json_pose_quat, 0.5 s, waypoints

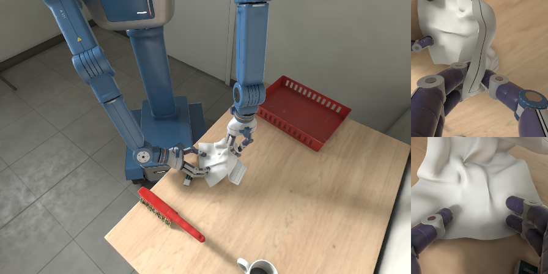R 527 194 16, 6 92 -40, 99 -1 12, 59, tips 0 -39 145, 12 37 147, -12 38 146. L 554 310 128, 9 -6 -99, -14 99 -8, 0, tips 0 9 147, 12 -5 148, -12 -7 147. Camera 997 153 799, -60 6 -80, 13 99 -2
{"right": {"position": [0.527, 0.194, 0.016], "rotation": [0.348, -0.571, -0.610, -0.426], "gripper": 0.059, "thumb": [0.000, -0.039, 0.145], "index": [0.012, 0.037, 0.147], "middle": [-0.012, 0.038, 0.146]}, "left": {"position": [0.554, 0.310, 0.128], "rotation": [0.044, -0.072, 0.996, -0.035], "gripper": 0.000, "thumb": [0.000, 0.009, 0.147], "index": [0.012, -0.005, 0.148], "middle": [-0.012, -0.007, 0.147]}}

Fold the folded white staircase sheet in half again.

{"right": {"position": [0.525, 0.194, 0.014], "rotation": [0.353, -0.569, -0.612, -0.422], "middle": [-0.012, 0.037, 0.146]}, "left": {"position": [0.511, 0.351, 0.129], "rotation": [-0.003, -0.222, 0.968, -0.115], "thumb": [0.000, -0.006, 0.141], "index": [0.012, 0.007, 0.143], "middle": [-0.012, 0.003, 0.143]}}
